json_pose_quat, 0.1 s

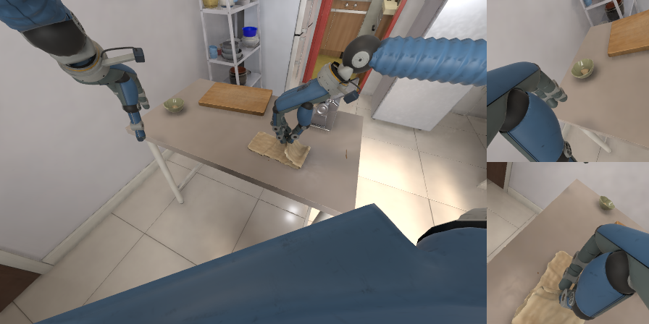R 530 -352 82, -5 -5 -100, 68 73 -7, 0, tips 27 66 196, 36 90 199, 7 87 197, -22 86 194. L 697 136 167, 0 0 -100, -100 0 0, 154, tips 26 17 196, 37 -167 198, 7 -168 200, -22 -169 194. Camera 93 -29 523, 63 -21 -75, -32 -95 0
{"right": {"position": [0.530, -0.352, 0.082], "rotation": [0.014, -0.367, -0.929, 0.034], "gripper": 0.000, "thumb": [0.027, 0.066, 0.196], "index": [0.036, 0.090, 0.199], "middle": [0.007, 0.087, 0.197], "ring": [-0.022, 0.086, 0.194]}, "left": {"position": [0.697, 0.136, 0.167], "rotation": [0.000, -0.707, 0.707, 0.001], "gripper": 0.154, "thumb": [0.026, 0.017, 0.196], "index": [0.037, -0.167, 0.198], "middle": [0.007, -0.168, 0.200], "ring": [-0.022, -0.169, 0.194]}}

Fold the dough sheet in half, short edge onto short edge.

{"right": {"position": [0.533, -0.348, 0.104], "rotation": [0.018, -0.370, -0.928, 0.042], "thumb": [0.029, 0.082, 0.190], "index": [0.036, 0.078, 0.195], "middle": [0.007, 0.086, 0.197], "ring": [-0.022, 0.087, 0.194]}}
